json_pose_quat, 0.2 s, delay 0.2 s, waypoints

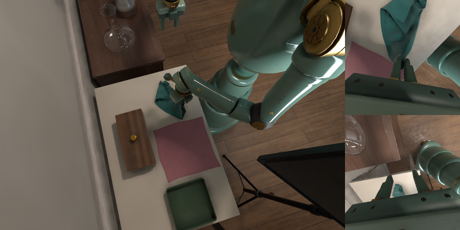R 387 -113 1035, 7 2 -100, -95 -32 -7, 50. L 316 207 922, 1 1 -100, -77 -64 -1, 9. Base. Camera 351 517 1738, 1 -28 -96, -100 -4 0
{"right": {"position": [0.387, -0.113, 1.035], "rotation": [0.027, -0.811, 0.584, -0.021], "gripper": 0.050}, "left": {"position": [0.316, 0.207, 0.922], "rotation": [0.004, -0.907, 0.422, -0.002], "gripper": 0.009}, "base": [0.000, 0.000, 0.000]}

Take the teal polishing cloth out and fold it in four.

{"right": {"position": [0.388, -0.113, 1.035], "rotation": [0.025, -0.811, 0.584, -0.018]}, "left": {"position": [0.329, 0.190, 0.956], "rotation": [0.019, -0.904, 0.425, -0.050], "gripper": 0.006}}
